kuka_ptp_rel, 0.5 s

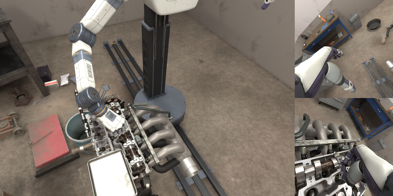R joints -5 50 -2 75 88 -54 -68, 436 -480 739, 0 0 -100, 76 65 0, 0, tips 17 35 107, 19 56 108, 6 44 73, -10 40 65, -21 39 59. L joints 88 3 -49 77 40 -110 50, 625 -13 1258, 0 0 -100, -100 0 0, 96, tips 15 12 123, 21 -106 124, 4 -106 125, -13 -107 122, -28 -104 102. Torso joints 751. Base. Camera 920 -563 1474, -61 29 -74, 44 90 -1

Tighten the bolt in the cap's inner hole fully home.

R: PTP_REL {A1 -9.06, A2 -17.02, A3 15.31, A4 17.43, A5 -50.47, A6 5.12, A7 63.96}
R: SET_thumb({thumb_x 0.4, thumb_y 4.7, thumb_z -1.4})
R: SET_index({index_x -0.2, index_y -0.9, index_z -2.5})
R: SET_middle({middle_x 0.1, middle_y -0.3, middle_z -2.9})
R: SET_ring({ring_x 0.2, ring_y -0.1, ring_z -2.7})
R: SET_little({little_x -0.3, little_y 1.0, little_z -2.0})
L: PTP_REL {A1 0.02, A2 -0.04, A3 -0.02, A4 -0.20, A5 -0.01, A6 0.11, A7 -0.08}
